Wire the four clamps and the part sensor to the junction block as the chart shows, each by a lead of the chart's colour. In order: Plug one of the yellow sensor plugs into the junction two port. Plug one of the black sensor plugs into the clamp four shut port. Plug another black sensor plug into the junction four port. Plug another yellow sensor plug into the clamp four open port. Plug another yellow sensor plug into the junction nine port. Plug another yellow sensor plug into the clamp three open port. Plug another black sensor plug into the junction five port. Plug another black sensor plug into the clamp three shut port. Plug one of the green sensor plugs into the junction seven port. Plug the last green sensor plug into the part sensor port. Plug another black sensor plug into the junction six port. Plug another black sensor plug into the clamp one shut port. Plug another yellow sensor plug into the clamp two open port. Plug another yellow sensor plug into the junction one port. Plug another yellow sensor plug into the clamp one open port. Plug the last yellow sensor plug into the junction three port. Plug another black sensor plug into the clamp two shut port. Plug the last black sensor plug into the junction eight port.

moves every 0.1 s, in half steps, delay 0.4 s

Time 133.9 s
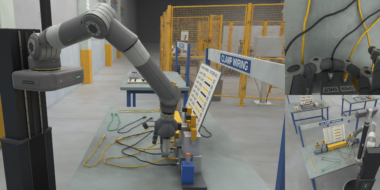C513 R523619526491599514494485599000t500487658i530596676m500508660r470596676e461483496

R506502499
R506500499
hold
R504498500
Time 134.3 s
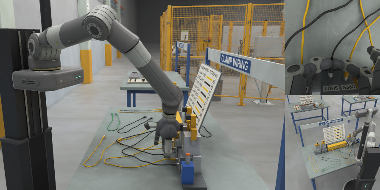C513 R525620526491599514494485599000t500487658i530595676m500508660r470595676e462484497

R503496501500500496500
R503492503501500493500
R503490501500500491500
R503490501500500491500
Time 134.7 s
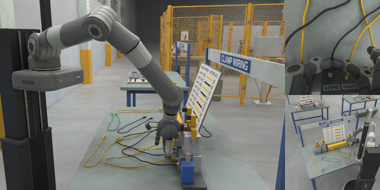C513 R526620526491599514494485599000t500487658i530595676m500508660r470595676e463485497

R503490501500500491500
R504490500500500491500
R509492500
R513496499
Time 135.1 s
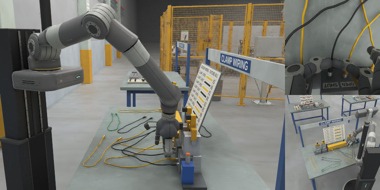C513 R526619526497599515494485599000t500487659i530595676m500508661r470595676e461482496

R515496500
R517494499
R519494498
R517496499
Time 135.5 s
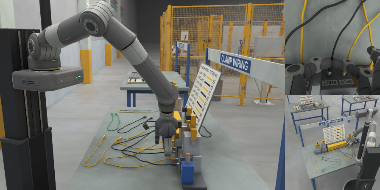C513 R526618526500599515493485599000t500487659i530595676m500508661r470595676e460481495

R515496500
hold
R511494500
R508496499
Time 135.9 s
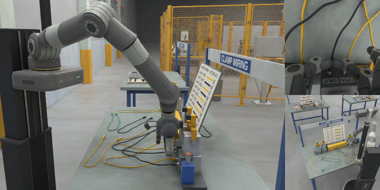C513 R527618526499599515493485599000t500487659i530595676m500508661r470595676e460482495

R504496500
R500496500
hold
hold
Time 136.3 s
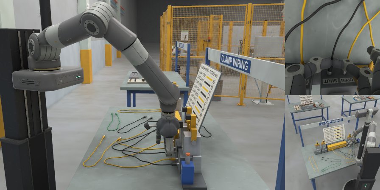C513 R527618526500599515493485599000t500487659i530595676m500508661r470595676e460481495

R500500500
hold
hold
hold
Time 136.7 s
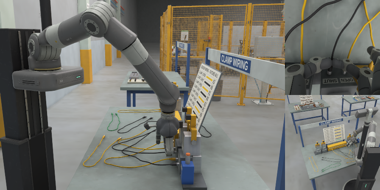C513 R527618526500599515493485599000t500487659i530595676m500507661r470595676e460481495

R500500500
hold
hold
hold
R500496500t500515490m500479485r500499500
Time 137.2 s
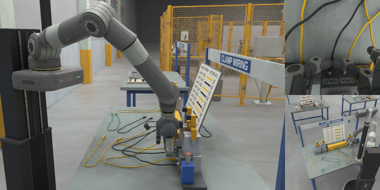C513 R527618526500599515493485599000t500487659i530595676m500507661r470595676e460481495

R500496500500502500500t500512492i500504498m500483488r500504498
Rt500504495i500514492m500494494r500517491
Rt500497499i500523487m500506499r500517491
Rt500495500i500519488m500509500r500518488
R498494501t500495500i500514490m500509501r500513490
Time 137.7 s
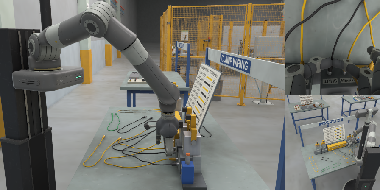C513 R527618526500599515494485599000t500487659i530595676m500508661r470596676e460481495

R486478508i500509492m500505501r500511491
R473462523i500506495m500501500r500507494
R461462552
R454472581500498500500t500497500m500503500
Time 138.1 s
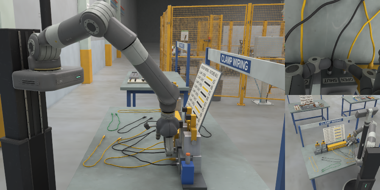C513 R527617526501599515494485599009t500483659i530618662m500515660r470618663e460480495

R454486596500492500500
R457496602500486500500
R458498603499482503500
R457498606499478503500t500499500
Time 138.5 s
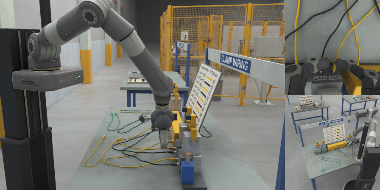C513 R519610537501599515493485599013t500481658i530625657m500517660r470624657e459470500

R458498605500476500500
R456498604500474500500
R457498602499472503500
R460500603499470503500
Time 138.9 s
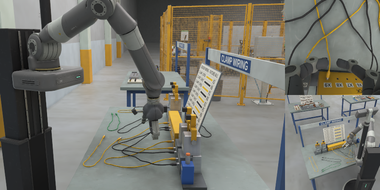C513 R510609560499599514480486597018t500479658i530625657m500519660r470624657e464464513

R458500605498468501500
R458500603498466501500
R458498603498466501500
R458498603500466500500e516512567
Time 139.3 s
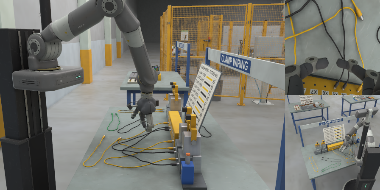C513 R500609584495599512460487591018t500478658i530625657m500519660r470624657e470462529

R460498604500466500500e514514568
R460500603500466500500e511516571
R458500603497466499500e507518577
R458500603497466499500e505520581
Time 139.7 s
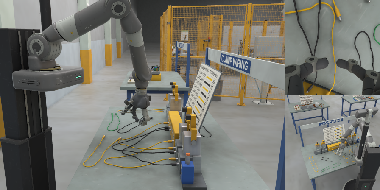C513 R491609607492599509438488577018t500478658i530625657m500519660r470624657e474463545

R456500604500468500500
R456502604500468500500
R457502602499468498500
R458500603499470498500
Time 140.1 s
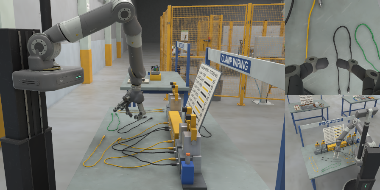C513 R482609630490599505420489559018t500478658i530625657m500519660r470624657e476467562

R458500603499472498500
R458502603500474500500
R458500603500476500500
R459500601499480498500
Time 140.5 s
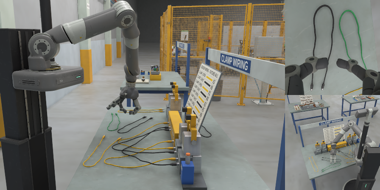C513 R472610653490599502408490537018t500478658i530625657m500519660r470624657e475473580

R459502601499484498500
R458502599502488499500
R457504597502492499500
R459506592
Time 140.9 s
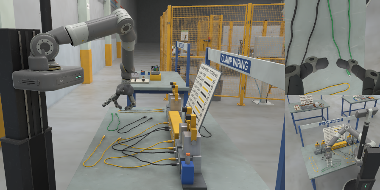C513 R463610675490599499402490520018t500478658i530625657m500519660r470624657e470480599

R467512571
R482516545
R493510518
R499502503e504508498
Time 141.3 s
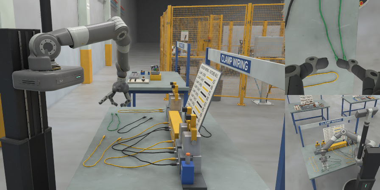C513 R454611697490599498401490513018t500478658i530625657m500519660r470624657e462489615

hold
hold
hold
R500500500
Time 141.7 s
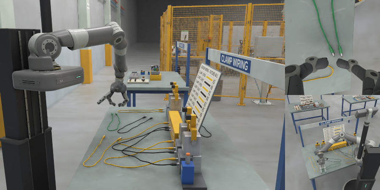C513 R451613703490600498401491514018t500478658i530625657m500519660r470624657e459493619

R500508496501492497500
R499520487499478494500
R497532484500464491500
R497538484502450488500
R498540486502452488500
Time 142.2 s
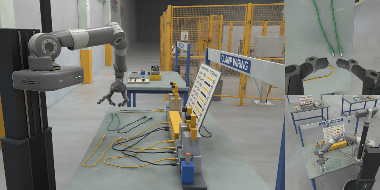C513 R451613703491600499401491513018t500478658i530625657m500519660r470624657e459493619

R500542489500466491500
R499540492500480496500
R500534496
R501522497t500505500m500494500
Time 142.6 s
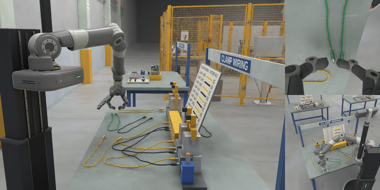C513 R451621699498600497402498482018t500478658i530625657m500519660r470624657e458495621

R500510500
Rt500505500
Rt500504500m500494500
Rt500503500
